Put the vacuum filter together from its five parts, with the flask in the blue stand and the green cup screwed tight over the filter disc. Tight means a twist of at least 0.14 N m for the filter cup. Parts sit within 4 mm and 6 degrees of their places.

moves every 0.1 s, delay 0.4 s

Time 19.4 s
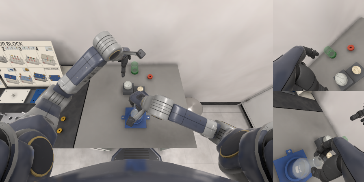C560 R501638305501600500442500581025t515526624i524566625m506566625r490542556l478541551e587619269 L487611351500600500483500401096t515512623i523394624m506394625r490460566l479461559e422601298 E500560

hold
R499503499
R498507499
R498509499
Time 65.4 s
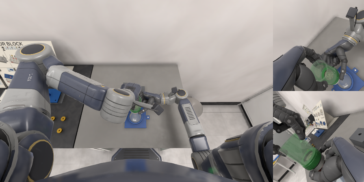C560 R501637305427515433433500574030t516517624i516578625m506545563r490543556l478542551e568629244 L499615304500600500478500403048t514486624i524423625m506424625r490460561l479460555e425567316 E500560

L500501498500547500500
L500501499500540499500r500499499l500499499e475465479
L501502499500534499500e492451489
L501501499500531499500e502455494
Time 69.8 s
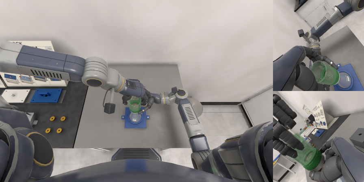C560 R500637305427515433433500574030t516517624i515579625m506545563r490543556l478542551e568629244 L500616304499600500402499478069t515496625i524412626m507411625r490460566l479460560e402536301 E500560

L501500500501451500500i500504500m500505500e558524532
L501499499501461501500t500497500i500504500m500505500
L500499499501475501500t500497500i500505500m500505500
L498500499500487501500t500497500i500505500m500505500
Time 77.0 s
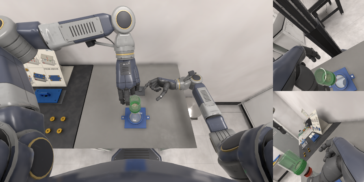C560 R521630323427515433433500574051t515501624i515592625m506544574r490540566l478539559e587621261 L489598307500600500488500599075t515498624i524408626m506408625r490460566l478461559e418547313 E500560

hold
L500500499
hold
hold
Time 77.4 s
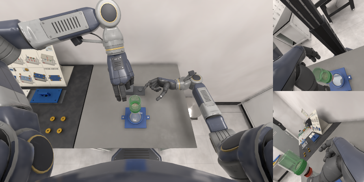C560 R521630323427515434433500574051t515501624i515592625m506544574r490540566l478539559e587621261 L485595308500600500475500597075t515498624i524408626m506408625r490460566l478461559e411545309 E500560

hold
hold
hold
hold
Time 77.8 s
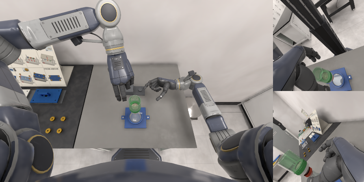C560 R521630323427515434433500574051t515501624i515592625m506544574r490540566l478539559e587621261 L484595308500600500475500597075t515498624i524408626m506408625r490460566l478461559e410545309 E500560

hold
hold
hold
hold
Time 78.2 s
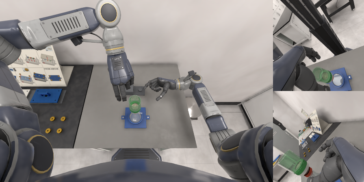C560 R521630323427515434433500574051t515501624i515592625m506544574r490540566l478539559e587621261 L484595308500600500475500597075t515498624i524408626m506408625r490460566l478461559e410545309 E500560

done
